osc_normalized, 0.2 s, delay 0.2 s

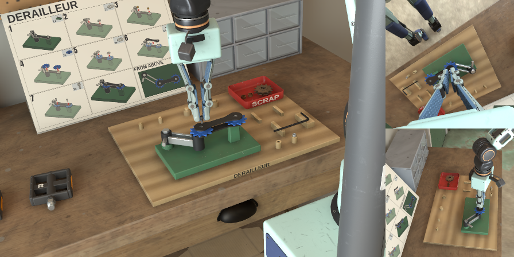R 437 115 1011, 0 0 -100, 28 96 0, 6. Base. Camera -425 452 1555, 79 -29 -53, -40 -91 -9

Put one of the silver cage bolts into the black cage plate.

[0.000, 0.000, 0.000, -0.001, 0.000, 0.007, 0.99, 0.000, 0.000, 0.000]
